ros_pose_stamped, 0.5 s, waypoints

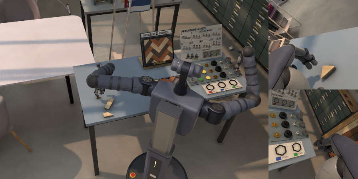R 571 -255 361, 0 0 -100, 100 0 0, 96, tips 15 -12 123, 21 106 124, 4 106 125, -13 107 122, -28 104 102. L 98 604 55, 0 -1 -100, 99 -16 0, 47, tips 15 -16 124, 24 -78 126, 6 -78 125, -10 -40 66, -21 -39 60. Base. Camera -1034 -210 1530, 63 29 -72, 47 -88 5
right_pose: {position: {x: 0.5712, y: -0.2547, z: 0.3606}, orientation: {x: 0.708, y: 0.707, z: 0.000, w: 0.000}}
right_gripper: {position: 0.0960}
right_thumb: {thumb_x: 0.0150, thumb_y: -0.0120, thumb_z: 0.1231}
right_index: {index_x: 0.0211, index_y: 0.1057, index_z: 0.1242}
right_middle: {middle_x: 0.0040, middle_y: 0.1062, middle_z: 0.1253}
right_ring: {ring_x: -0.0125, ring_y: 0.1067, ring_z: 0.1216}
right_little: {little_x: -0.0282, little_y: 0.1044, little_z: 0.1022}
left_pose: {position: {x: 0.0981, y: 0.6037, z: 0.0546}, orientation: {x: 0.760, y: 0.650, z: -0.002, w: 0.003}}
left_gripper: {position: 0.0474}
left_thumb: {thumb_x: 0.0151, thumb_y: -0.0157, thumb_z: 0.1243}
left_index: {index_x: 0.0237, index_y: -0.0784, index_z: 0.1256}
left_middle: {middle_x: 0.0064, middle_y: -0.0777, middle_z: 0.1254}
left_ring: {ring_x: -0.0096, ring_y: -0.0402, ring_z: 0.0659}
left_little: {little_x: -0.0214, little_y: -0.0392, little_z: 0.0598}
base: {forward: 0.0000, left: 0.0000, turn_left: 0.000}

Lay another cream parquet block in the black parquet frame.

right_pose: {position: {x: 0.5717, y: -0.2544, z: 0.3607}, orientation: {x: 0.707, y: 0.707, z: 0.000, w: 0.000}}
right_thumb: {thumb_x: 0.0149, thumb_y: -0.0119, thumb_z: 0.1231}
left_pose: {position: {x: 0.0831, y: 0.6231, z: 0.0389}, orientation: {x: 0.707, y: 0.707, z: 0.000, w: 0.002}}
left_gripper: {position: 0.0476}
left_thumb: {thumb_x: 0.0150, thumb_y: -0.0158, thumb_z: 0.1243}
left_index: {index_x: 0.0237, index_y: -0.0786, index_z: 0.1256}
left_middle: {middle_x: 0.0063, middle_y: -0.0784, middle_z: 0.1254}
left_ring: {ring_x: -0.0096, ring_y: -0.0402, ring_z: 0.0660}
left_little: {little_x: -0.0213, little_y: -0.0392, little_z: 0.0599}
